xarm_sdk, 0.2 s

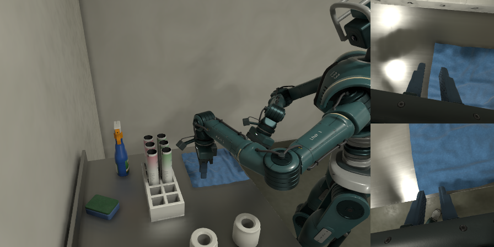R 343 205 71, 29 37 -88, 71 -70 -6, 24. L 458 372 73, -1 1 -100, 58 -81 -1, 26. Camera 131 1067 668, 45 -77 -46, -86 -50 0
right.set_servo_cartesian([343.2, 205.2, 71.0, -176.0, -27.7, 43.8])
right.set_gripper_position(184)
left.set_servo_cartesian([457.6, 372.3, 72.7, -179.4, 0.2, 35.6])
left.set_gripper_position(203)

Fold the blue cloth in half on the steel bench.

right.set_servo_cartesian([327.9, 220.7, 67.0, -178.5, -28.4, 46.7])
left.set_servo_cartesian([470.7, 384.8, 67.7, -179.6, -0.1, 42.9])
left.set_gripper_position(214)
